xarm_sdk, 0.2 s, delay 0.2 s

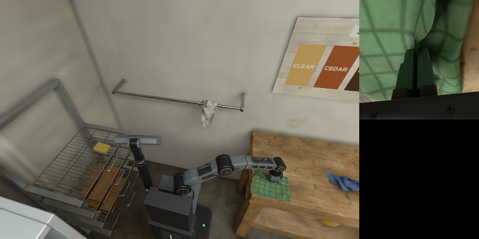R 257 -573 924, 0 -7 -100, 100 -1 0, 2. Camera -519 -208 2147, 69 23 -69, 27 -96 -5
arm.set_servo_cartesian([257.5, -573.5, 924.4, 179.9, 4.2, 89.6])
arm.set_gripper_position(21)

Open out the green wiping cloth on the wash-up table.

arm.set_servo_cartesian([236.0, -572.2, 922.4, 180.0, 4.1, 89.7])
arm.set_gripper_position(2)
